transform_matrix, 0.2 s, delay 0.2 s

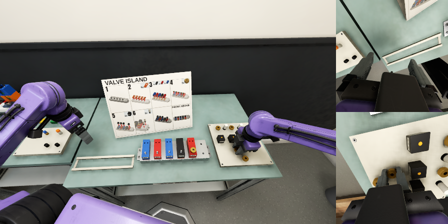R 468 -233 33, 0 0 -100, 96 29 0, 24. L 311 436 148, 0 0 -100, -32 -95 0, 92. Base. Head 14 49. Camera 126 19 605, 64 16 -75, 25 -97 0
right matrix: -0.287 0.958 -0.001 0.468 0.958 0.287 0.002 -0.233 0.002 0.000 -1.000 0.033; gripper: 0.024
left matrix: 0.947 -0.320 0.001 0.311 -0.320 -0.947 0.003 0.436 0.000 -0.003 -1.000 0.148; gripper: 0.092
base: 0.000 0.000 0.000
head: 0.249 0.848

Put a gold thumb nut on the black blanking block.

right matrix: -0.312 0.950 -0.001 0.468 0.950 0.312 0.002 -0.233 0.002 0.000 -1.000 0.044; gripper: 0.016
left matrix: 0.947 -0.320 0.001 0.311 -0.320 -0.947 0.003 0.437 0.000 -0.003 -1.000 0.148
